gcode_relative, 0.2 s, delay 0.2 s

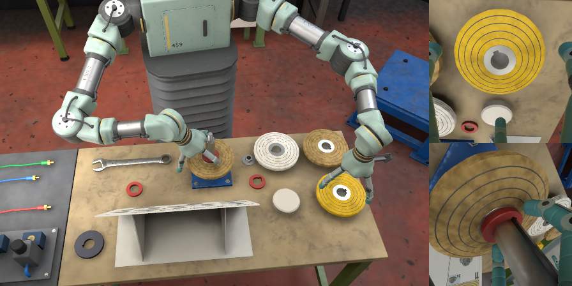R 398 4 898, -5 51 -86, -7 86 51, 115, tips 0 -113 127, 38 17 146, -38 18 146. L 597 409 913, 1 0 -100, 90 44 1, 142, tips 0 82 147, 71 -41 146, -72 -41 147. Base. Camera 1102 -131 1936, -58 13 -80, 21 98 0

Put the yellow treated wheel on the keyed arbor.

T1 G91 G1 X0.0 Y0.0 Z0.0 A0.0 B0.0 C0.0 S128.9
T1 M100 (thumb) 0.0 -0.3 -1.3
T1 M100 (index) -6.5 -1.4 0.6
T1 M100 (middle) 6.9 -1.4 0.6
